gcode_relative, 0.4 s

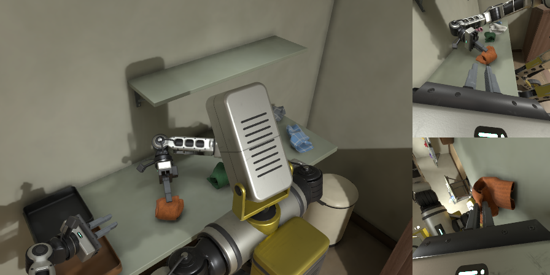R 387 52 51, -76 41 -50, 44 -24 -87, 7. L 353 275 141, 20 -94 -28, -91 -8 -40, 17. Base. Camera -303 468 917, 61 -52 -60, -65 -76 0

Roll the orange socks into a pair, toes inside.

T1 G91 G1 X2.4 Y-1.3 Z-2.7 A0.0 B0.0 C0.0 S7.6
